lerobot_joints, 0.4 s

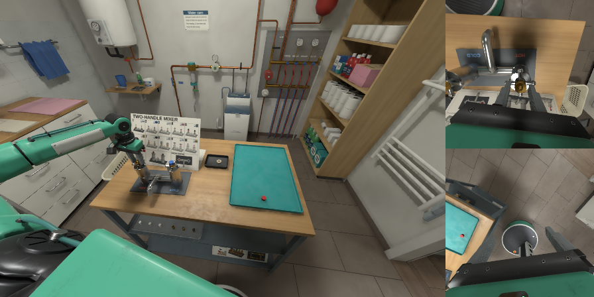R joints 100 83 -83 124 -80 103 -104, 420 -421 1142, 0 0 -100, -57 -82 0, 110. L joints 33 87 -39 100 86 -84 -163, 469 594 976, 0 0 -100, -9 100 0, 38. Torso joints 689. Base. Camera 133 30 1489, 71 26 -65, 35 -94 0
{"right_j1.pos": 99.8, "right_j2.pos": 83.3, "right_j3.pos": -82.9, "right_j4.pos": 123.6, "right_j5.pos": -79.6, "right_j6.pos": 103.0, "right_j7.pos": -103.8, "right_grip.pos": 100, "left_j1.pos": 32.6, "left_j2.pos": 86.8, "left_j3.pos": -39.5, "left_j4.pos": 99.7, "left_j5.pos": 85.9, "left_j6.pos": -83.6, "left_j7.pos": -162.8, "left_grip.pos": 34, "t1.pos": 688.8, "forward.pos": 0.0, "left.pos": 0.0, "turn_left.pos": 0.0}

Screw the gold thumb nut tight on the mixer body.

{"right_j1.pos": 99.8, "right_j2.pos": 83.3, "right_j3.pos": -82.9, "right_j4.pos": 123.6, "right_j5.pos": -79.6, "right_j6.pos": 103.0, "right_j7.pos": -103.8, "right_grip.pos": 100, "left_j1.pos": 32.4, "left_j2.pos": 86.7, "left_j3.pos": -39.2, "left_j4.pos": 99.6, "left_j5.pos": 85.9, "left_j6.pos": -83.9, "left_j7.pos": -145.2, "left_grip.pos": 34, "t1.pos": 688.9, "forward.pos": -0.1, "left.pos": 0.0, "turn_left.pos": 0.0}
